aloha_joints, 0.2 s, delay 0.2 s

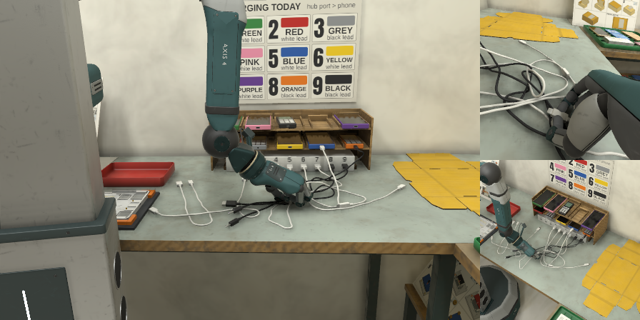R joints 92 68 117 -51 46, 75 -502 818, 42 -32 -85, -61 -79 0, 0, tips 18 35 106, 19 55 108, 7 44 63. Torso joints 766. Base. Camera -742 -263 1178, 95 -14 -29, -15 -99 -3
[1.611, 1.180, 2.036, -0.898, 0.807, 0.00, 0.018, 0.035, 0.106, 0.019, 0.055, 0.108, 0.007, 0.044, 0.063, 0.766, 0.000, 0.000, 0.000]

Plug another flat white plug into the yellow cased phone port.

[1.594, 1.078, 2.109, -0.869, 0.806, 0.00, 0.020, 0.054, 0.095, 0.023, 0.036, 0.095, 0.007, 0.044, 0.063, 0.766, 0.000, 0.000, 0.000]
